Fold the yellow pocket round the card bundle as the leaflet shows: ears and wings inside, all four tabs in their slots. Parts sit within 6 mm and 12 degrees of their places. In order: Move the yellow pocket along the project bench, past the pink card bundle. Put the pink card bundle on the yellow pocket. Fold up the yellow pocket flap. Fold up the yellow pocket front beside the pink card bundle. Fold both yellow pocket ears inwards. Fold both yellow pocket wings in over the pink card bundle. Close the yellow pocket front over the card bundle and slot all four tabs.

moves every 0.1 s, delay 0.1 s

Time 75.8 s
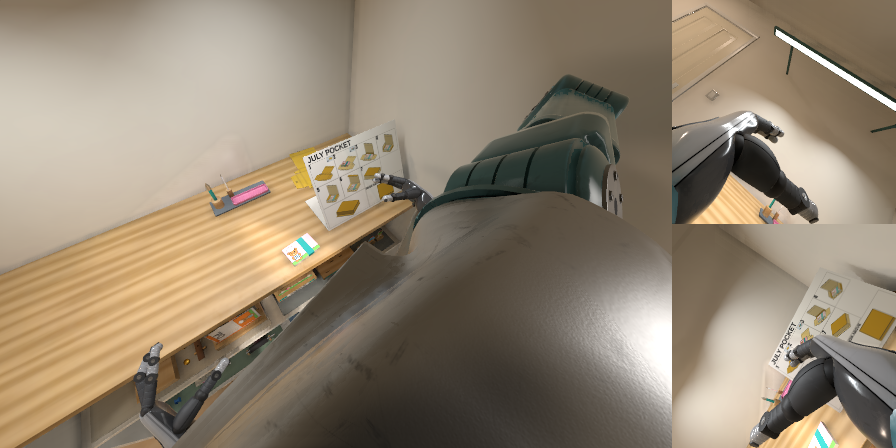C554 R531613362401485499494527596096t515488623i521606624m504606625e587548335 L433620260522483596589544487096t515512623i521394624m504394625e469606158 E451555

hold
Lm500502500
Li498500500m500519499
Li496500500m500544485
Li495500500m501556462
Li496500500m502543456
Lm502520467
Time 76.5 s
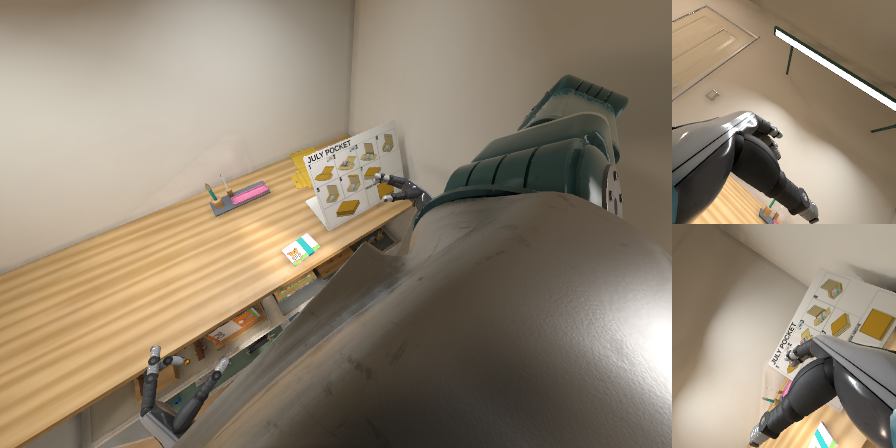C554 R531613362401485499494527596096t515488623i521606624m504606625e587548335 L433620260522483596589544487077t515512623i517395624m505446601e469606158 E451555

hold
Lm501502493
Lm500500495
Rm500498500
Ri498500500m500481499
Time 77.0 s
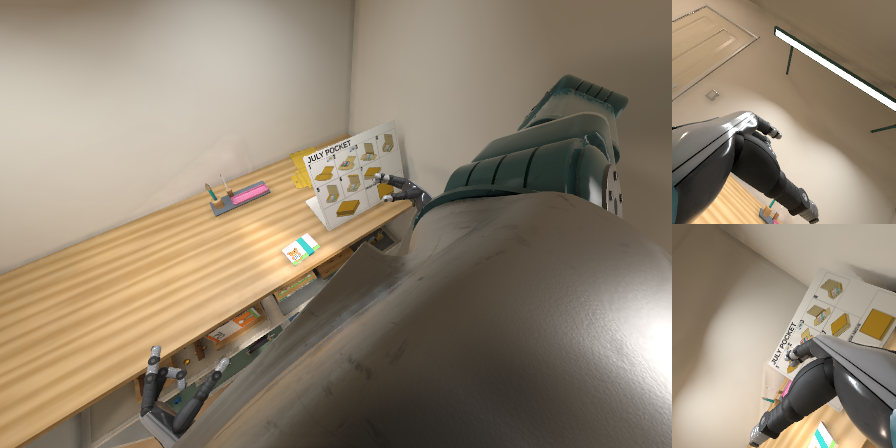C554 R531613362401485499494527596096t515488623i521606624m504606625e587548335 L433620260522483596589544487072t515512623i516395624m506457575e469606158 E451555

Ri496500500m500456485
Ri495500500m501444462
Ri496500500m502457456
Rm502480467
hold
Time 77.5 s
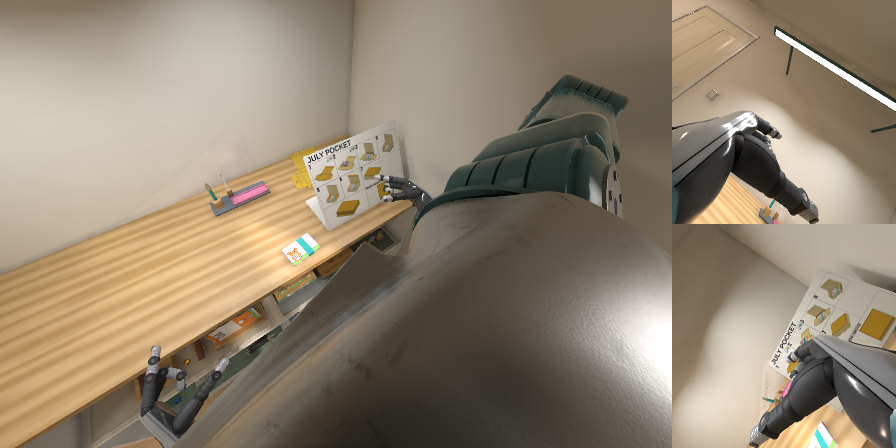C554 R531613362401485499494528596073t515488623i516605624m505546587e587548335 L433620260522483596589544487072t515512623i516395624m506456574e469606158 E451555

Rm501498493
Rm500500495
R499496505496503503500 L497498501499500502500
R497489513490507509500 L493494504497501505500
R495483522482513515500 L488490506494502508500
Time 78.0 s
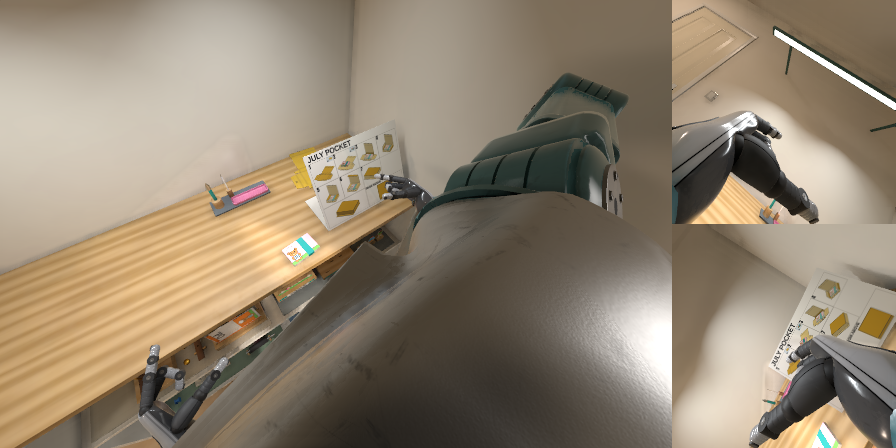C554 R531612364402481502496531595072t515488623i516605624m506544575e587547335 L432620261523484596588545487072t515512623i516395624m506456574e469606158 E451555

R494480531475519521500 L483487508491503511500
R495482533471522525500 L479486509490503513500
R497487531470523526500 L478486509489503514500
R499494527470523526500 L477487508489503514500
R500499522470523525500 L477488507490503514500
